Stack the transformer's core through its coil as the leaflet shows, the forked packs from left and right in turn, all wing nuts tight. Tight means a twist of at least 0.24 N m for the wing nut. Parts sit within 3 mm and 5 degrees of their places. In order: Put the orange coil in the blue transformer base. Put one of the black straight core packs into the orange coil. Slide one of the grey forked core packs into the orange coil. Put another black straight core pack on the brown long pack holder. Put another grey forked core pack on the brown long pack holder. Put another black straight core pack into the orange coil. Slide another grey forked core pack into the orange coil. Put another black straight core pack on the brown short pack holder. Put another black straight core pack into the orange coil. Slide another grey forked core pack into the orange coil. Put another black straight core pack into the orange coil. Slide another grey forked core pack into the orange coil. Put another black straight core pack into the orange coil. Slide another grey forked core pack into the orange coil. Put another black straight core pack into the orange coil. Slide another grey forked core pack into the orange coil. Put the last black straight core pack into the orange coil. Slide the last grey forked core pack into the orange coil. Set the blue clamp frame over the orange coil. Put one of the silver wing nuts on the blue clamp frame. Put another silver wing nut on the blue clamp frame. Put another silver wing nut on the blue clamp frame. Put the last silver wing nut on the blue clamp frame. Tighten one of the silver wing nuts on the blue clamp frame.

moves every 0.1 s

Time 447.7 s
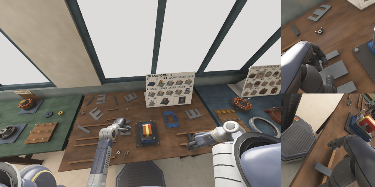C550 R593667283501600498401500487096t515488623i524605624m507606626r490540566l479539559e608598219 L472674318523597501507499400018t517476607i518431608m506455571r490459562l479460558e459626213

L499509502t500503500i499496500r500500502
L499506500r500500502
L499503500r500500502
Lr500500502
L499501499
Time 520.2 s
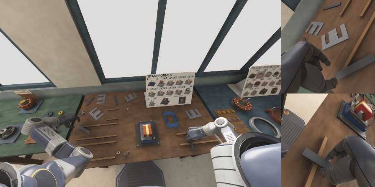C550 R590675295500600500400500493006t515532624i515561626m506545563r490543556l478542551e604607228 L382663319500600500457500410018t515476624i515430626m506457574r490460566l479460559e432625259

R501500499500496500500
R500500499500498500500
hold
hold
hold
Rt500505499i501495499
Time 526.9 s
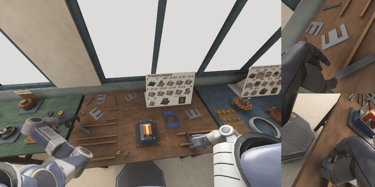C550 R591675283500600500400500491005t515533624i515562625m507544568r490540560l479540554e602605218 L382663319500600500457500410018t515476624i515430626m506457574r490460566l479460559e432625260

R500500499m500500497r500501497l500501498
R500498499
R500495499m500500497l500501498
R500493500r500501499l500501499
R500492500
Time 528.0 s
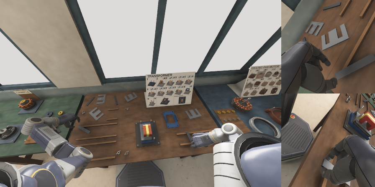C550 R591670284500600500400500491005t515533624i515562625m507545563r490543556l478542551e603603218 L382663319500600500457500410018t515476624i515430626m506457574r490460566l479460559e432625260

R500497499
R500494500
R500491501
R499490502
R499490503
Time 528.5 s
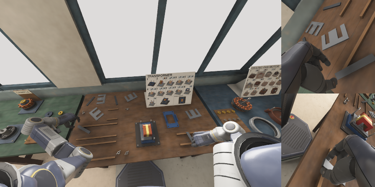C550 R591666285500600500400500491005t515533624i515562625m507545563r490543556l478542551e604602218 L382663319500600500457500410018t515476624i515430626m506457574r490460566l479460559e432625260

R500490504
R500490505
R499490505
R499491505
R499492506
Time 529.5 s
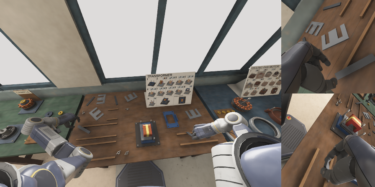C550 R590655292500600500400500491005t515533624i515562625m507545563r490543556l478542551e608600223 L382663319500600500457500410018t515476624i515430626m506457574r490460566l479460559e432625259

R500494508
R499495509
R499495509
R499493508501500500500
R499492506
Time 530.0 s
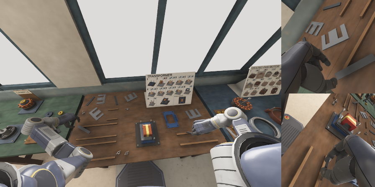C550 R590652297500600500400500491005t515533624i515562625m507545563r490543556l478542551e611600228 L382663319500600500457500410018t515476624i515430626m506457574r490460566l479460559e432625259

R498492504
R499493503
R499494503
R499497502
R500499500
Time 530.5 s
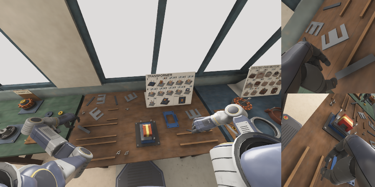C550 R590648299500600501400500491005t515533624i515562625m507545563r490543556l478542551e612599230 L382663319500600500457500410018t515476624i515430626m506457574r490460566l479460559e432625259

R500500499
hold
Rt502513497
R499500499
R494496501500500501500
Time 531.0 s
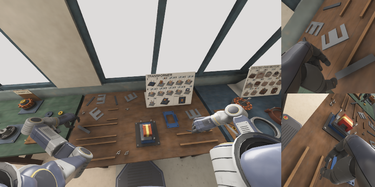C550 R589648299500600501400500491005t515533625i515562625m507545563r490543556l478542551e612599230 L382663319500600500457500410018t515476624i515430626m506457574r490460566l479460559e432625259

R487491503
R480486504500500501500
R476483504
R475482504500500501500
R475481504500500502500
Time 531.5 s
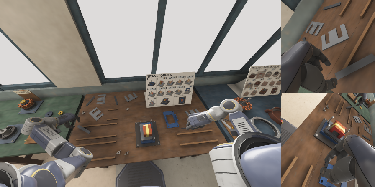C550 R578639302498600500400498491005t515533625i515562625m507545563r490543556l478542551e613599233 L382663319500600500457500410018t515476624i515430626m506457574r490460566l479460559e432625259

R474482505
R473484506
R472488506
R471492506501500501500
R470493505
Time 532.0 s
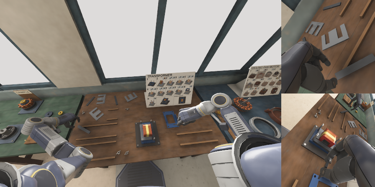C550 R562632306497600501400497491005t515533625i515562625m507545563r490543556l478542551e613600241 L382663319500600500457500410018t515476624i515430626m506457574r490460566l479460559e432625259

R469493504
R469493504
R470493505
R470494506
R469495505
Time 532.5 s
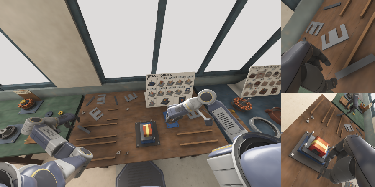C550 R545628309497600500400497491005t515533625i515562625m507545563r490543556l478542551e613601252 L382663319500600500457500410018t515476624i515430626m506457574r490460566l479460559e432625259

R469497501
R469500498
R468501496
R470501495e495499520
R482501496e496500512
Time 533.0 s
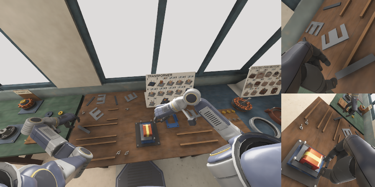C550 R529628308497600500400497491005t515533625i515562625m507545563r490543556l478542551e610602264 L383663319500600500457500410018t515476624i515430626m506457574r490460566l479460559e432625259

R495501498500500500500
R500501499
R501501499
hold
hold
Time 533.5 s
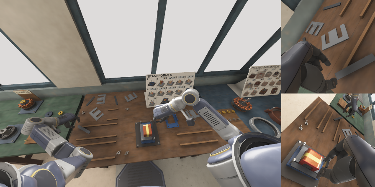C550 R528628308497600500400497491005t515533625i515562625m507545563r490543556l478542551e609602264 L382663319500600500457500410018t515476624i515430626m506457574r490460566l479460559e432625259

hold
L501500499 B500501500
L503500500 B500503500
L505501500 B500504500
L506501499 B500506500
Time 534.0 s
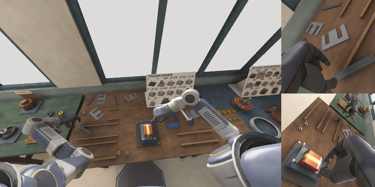C550 R528628308497600500400497491005t515533625i515562625m507545563r490543556l478542551e609602264 L384663319500600500457500410018t515476624i515430626m506457574r490460566l479460559e433625259

L508501499 B500508500
L509501500 B500510500
L510501501 B500511500
L512501501 B500512500
L513501500 B500513500
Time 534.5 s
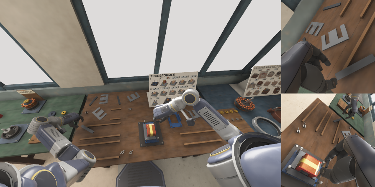C549 R532630310497600500400497491005t515533625i515562625m507545563r490543556l478542551e614605266 L394665321500600500457500410018t515476624i515430626m506457574r490460566l479460559e441629258

Rt500513496 L514501500 B500514500
L514501501 B500515500
L515501501 B500516500
L516501501 B500516500
L516501501 B500516500
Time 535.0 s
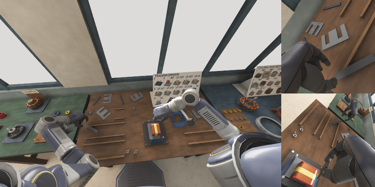C549 R525631308497600500400497492005t515533625i515562625m507545563r490543556l478542551e606605264 L395666321500600500457500410018t515476624i515430626m506457574r490460566l479460559e438631253

L516501500 B500516500
L515500500 B500516500
L515500501 B500515500
L514501501 B500514500
L513501501 B500513500
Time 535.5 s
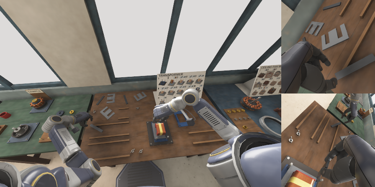C549 R525631309497600500400497491005t515533625i515562625m507545563r490543556l478542551e607606266 L404666322500600500458500409018t515476624i515430626m506457574r490460566l479460559e443633248

L512500500 B500512500
L512501500 B500511500
L510501500 B500510500
L508500500 B500509500
L506500500 B500507500
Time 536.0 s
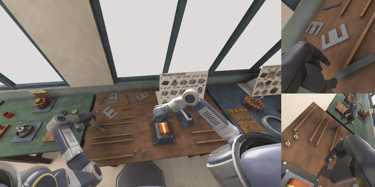C549 R529633312497600500400497492005t515533625i515562625m507545563r490543556l478542551e610607267 L412668326500600500457500410018t515476624i515430626m506457574r490460566l479460559e447635248

L505501500 B500505500
hold
L502500499
hold
hold
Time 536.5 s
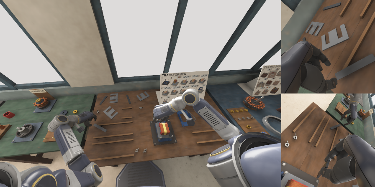C549 R529633312497600500400497492005t515533625i515562625m507545563r490543556l478542551e610607267 L414668326500600500457500410018t515476624i515430626m506457574r490460566l479460559e447635248

Rt502513496
hold
hold
R501505500
R503511501
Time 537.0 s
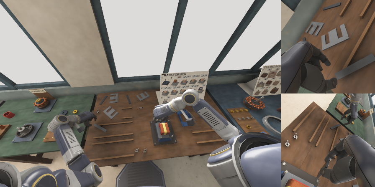C549 R530634312497600500400497492005t515533625i515562625m507545563r490543556l478542551e610607267 L414668326500600500457500410018t515476624i515430626m506457574r490460566l479460559e447635248

R504515503500500499500
R504518504501499498500
R505519504
R505518504500500499500
R503513502500500499500
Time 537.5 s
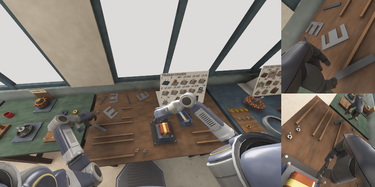C549 R532644315499600500400499491005t515533625i515562625m507545563r490543556l478542551e609609265 L414668326500600500457500410018t515476624i515430626m506457574r490460566l479460559e447635248

R502508501
hold
hold
hold
R502503500
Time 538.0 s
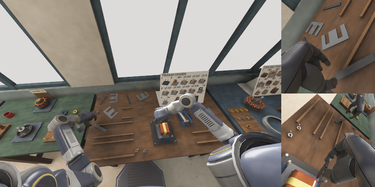C549 R533645315499600501400499491005t515533625i515562625m507545563r490543556l478542551e608610265 L414668326500600500457500410018t515476624i515430626m506457574r490460566l479460559e447635248

R504505502501500499500
R505507501
R505508498
R503507493
R502506489
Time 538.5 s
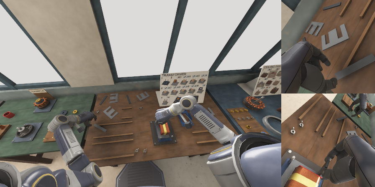C549 R535649314500600501400500491005t515533625i515562625m507545563r490543556l478542551e608610262 L414668326500600500457500410018t515476624i515430626m506457574r490460566l479460559e447635248

R501506488
R500507488
R500507488
R501508488
R502509488
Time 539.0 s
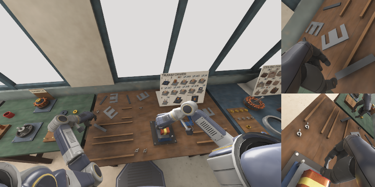C549 R535652308500600501400500491005t515533625i515562625m507545563r490543556l478542551e608611255 L414668326500600500457500410018t515476624i515430626m506457574r490460566l479460559e447635248

R501509489
R500509489
R500509490
R501510492
R501511493
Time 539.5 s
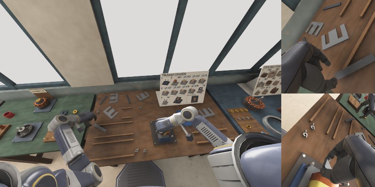C549 R536657303500600501400500491005t515533625i515562625m507545563r490543556l478542551e608612249 L414668326500600500457500410018t515476624i515430626m506457574r490460566l479460559e447635248

R501512495
R501513497
R501513498
R501513498
R501514498
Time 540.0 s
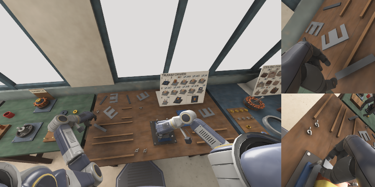C549 R536664302500600501400500491005t515533625i515562625m507545563r490543556l478542551e607613246 L414668326500600500457500410018t515476624i515430626m506457574r490460566l479460559e447635248

R500514499
R500513500
R500511499
R500508499
R499505499
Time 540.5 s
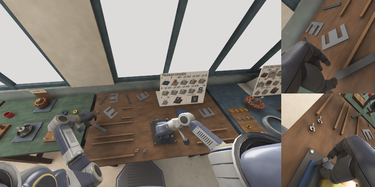C549 R536670302500600501400500491005t515533625i515562625m507545563r490543556l478542551e606614245 L414668326500600500457500410018t515476624i515430626m506457574r490460566l479460559e447635248

R499503499
R500502499
Rt500513495
hold
hold
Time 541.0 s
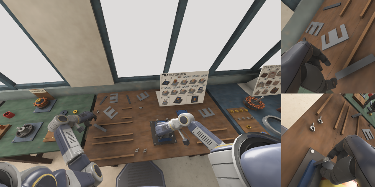C549 R536670302500600501400500491005t515533624i515562625m507545563r490543556l478542551e606614245 L414668326500600500457500410018t515476624i515430626m506457574r490460566l479460559e447635248

R500501499
R500502499
hold
R500502499
hold
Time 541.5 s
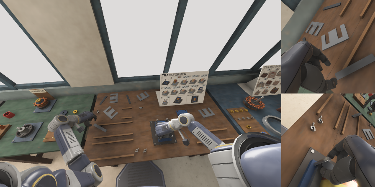C549 R536671302500600501400500491005t515533624i515562625m507545563r490543556l478542551e606614245 L414668326500600500457500410018t515476624i515430626m506457574r490460566l479460559e447635248

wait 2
Rt500507498i501493498
Rt501500500i500499500
Rt500499500i500502500
Rt500497500i500503500
Rt500496500i500503500
Ri500503500
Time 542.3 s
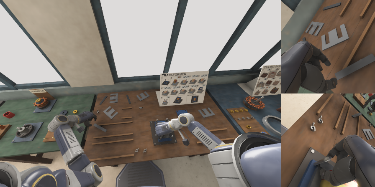C549 R536671302500600501400500491011t515529624i515566626m507545563r490543556l478542551e606614245 L414668326500600500457500410018t515476624i515430626m506457574r490460566l479460559e447635248

hold
hold
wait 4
R500495499
R501488499
R501481499
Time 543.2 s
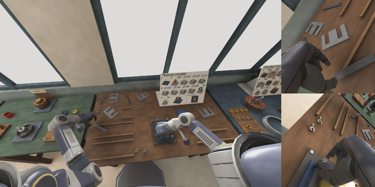C549 R536668302500600501400500491013t515528624i515567626m507545563r490543556l478542551e606614245 L414668326500600500457500410018t515476624i515430626m506457574r490460566l479460559e447635248

R501477498e507494504
R501476498t500499500m500499503r500498502l500499502e507493505
R500478499m500499507r500499504l500499503
R499484499m500498507r500498507l501498506
R499491498t500499500m499500505l500499503
